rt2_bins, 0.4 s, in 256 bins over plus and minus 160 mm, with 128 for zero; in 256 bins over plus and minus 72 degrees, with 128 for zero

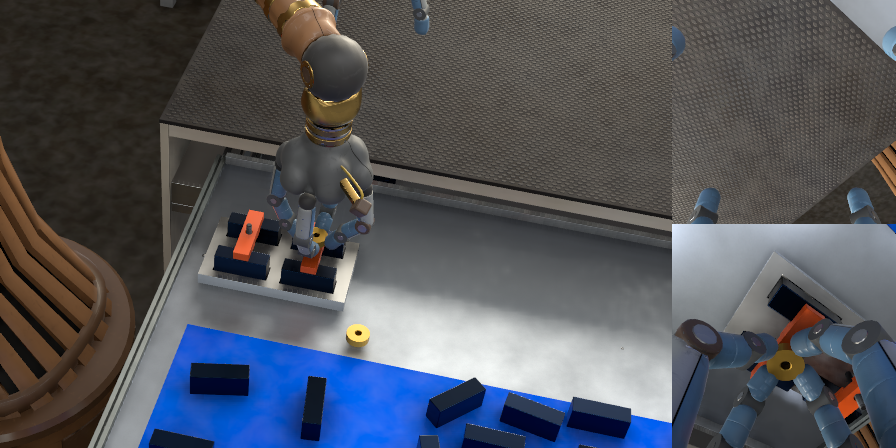R 736 -185 78, 0 0 -100, -100 2 0, 24, tips 0 -21 176, 23 -1 177, 2 23 177, -21 1 177. L 671 94 276, 0 0 -100, 0 -100 0, 195, tips 0 110 179, 110 0 179, 0 -110 179, -110 0 179. Camera 1050 -1282 1147, -19 71 -68, 94 33 8

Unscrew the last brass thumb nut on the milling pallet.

0 128 128 128 128 128 204 243 128 128 128 127 130 127 127 128 128 128 127 128 128 128 128 128 128 128 0 128 128 128 128 128 128 128 128 128 128 128 128
